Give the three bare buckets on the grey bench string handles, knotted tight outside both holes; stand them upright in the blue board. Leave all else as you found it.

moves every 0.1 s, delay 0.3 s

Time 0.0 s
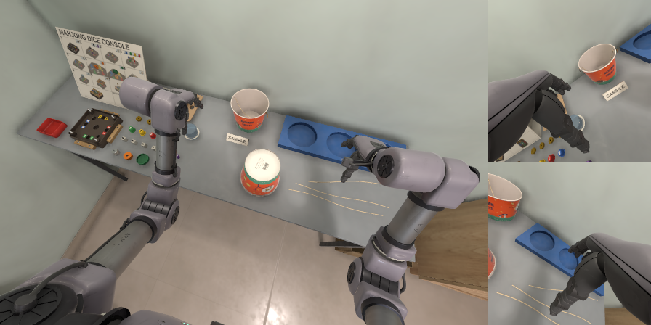C565 R572624309499600501532500595096t515488623i526605624m505606625r484606622l460602603e574634230 L451626352500600500468500405096t515512623i526395624m505394625r484394622l460398603e433637275 E518566

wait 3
R499500501501499501500
R499500502501498501500
R499500502502497502500
R498499503503496502500
R498499503503496503500
R497498504503495504500
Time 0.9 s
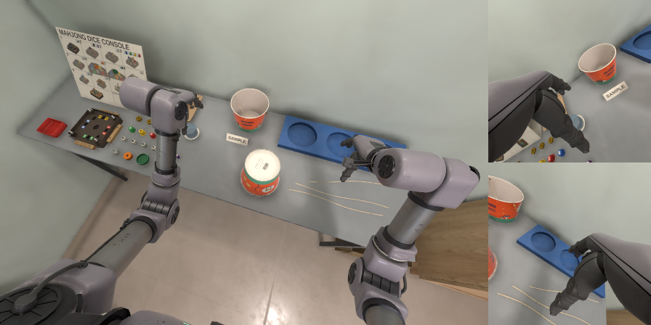C565 R571624309498600502530499595096t515488623i526605624m505606625r484606622l460602603e574634230 L451626352500600500468500405096t515512623i526395624m505394625r484394622l460398603e433637275 E518566

R496498504504494504500
R496497504505494505500
R496496504505494506500
R495495504506494508500
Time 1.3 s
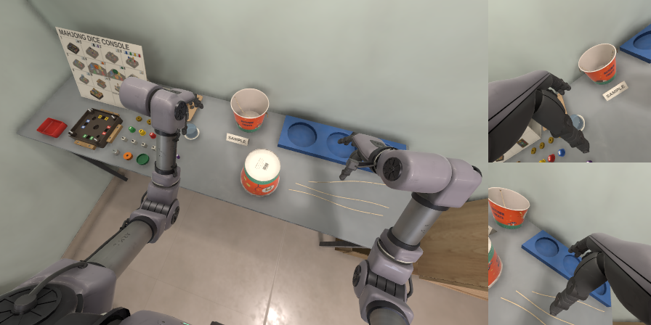C565 R570623311492599507522495597096t515488623i526605624m505606625r484606622l460602603e578633227 L451626352500600500468500405096t515512623i526395624m505394625r484394622l460398603e433637275 E518566

R494494504506494509500
R493493502507494510500
R493491501509494512500
R491489499510494514500
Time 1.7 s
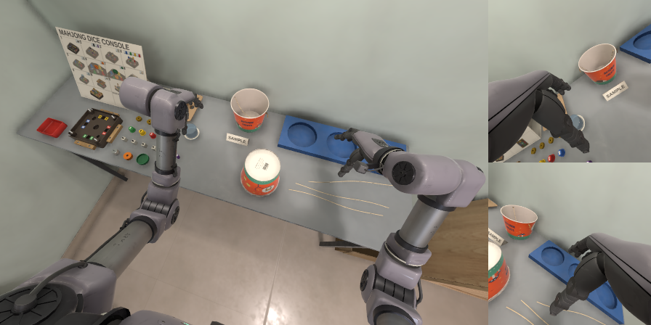C565 R567621313481597514514489598096t515488623i526605624m505606625r484606622l460602603e581632225 L451626352500600500468500405096t515512623i526395624m505394625r484394622l460398603e433637275 E518566

R489487496511495515500
R486487492512497517500
R484486489513498519500
R484484485512499521500
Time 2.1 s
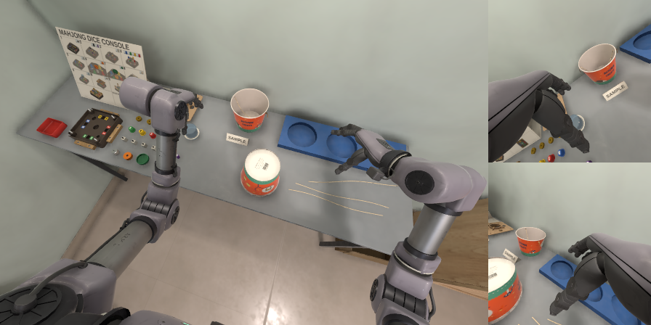C565 R563617313464590523509479597096t515488623i526605624m505606625r484606622l460602603e585632220 L451626352500600500468500405096t515512623i526395624m505394625r484394622l460398603e433637275 E518566

R485482483511499523500
R487479480511500525500
R490476478510501527500
R494474476508503528500
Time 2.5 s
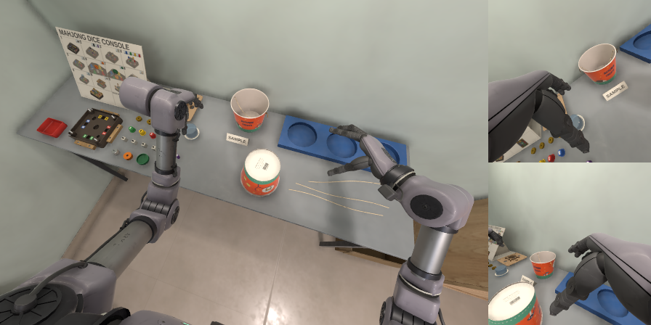C565 R555608308437568538516463592096t515488623i526605624m505606625r484606622l460602603e588634204 L451626352500600500468500405096t515512623i526395624m505394625r484394622l460398603e433636275 E518566

R499473476507504531500
R506473476506505533500
R513474478504506534500
R520476479502508536500
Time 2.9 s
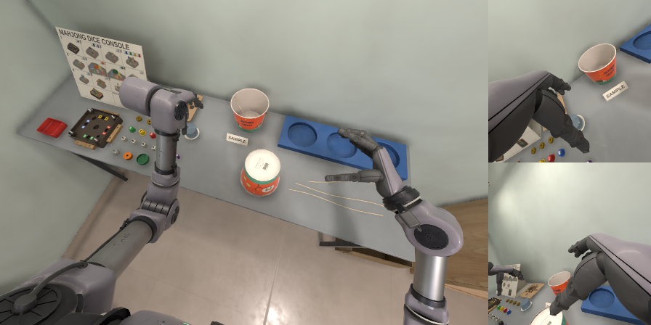C565 R552597300420538547532461586096t515488623i526605624m505606625r484606622l460602603e590634192 L451626352500600500468500405096t515512623i526395624m505394625r484394622l460398603e433636276 E518566

R527482481499510537500
R535488482497512539500
R541497484494514539500
R545509487491516539500
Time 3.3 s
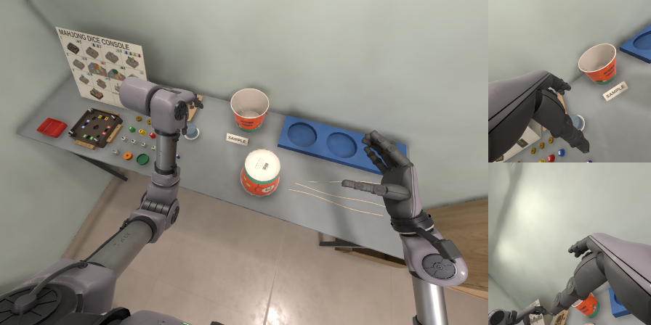C565 R558585291418494556556479580096t515488623i526605624m505606625r484606622l460602603e592631176 L451626352500600500468500405096t515512623i526395624m505394625r484394622l460398603e433637275 E518566

R548521487489519538500
R549533484485521538500e504478470
R548546480481524537500
R547556475478526536500
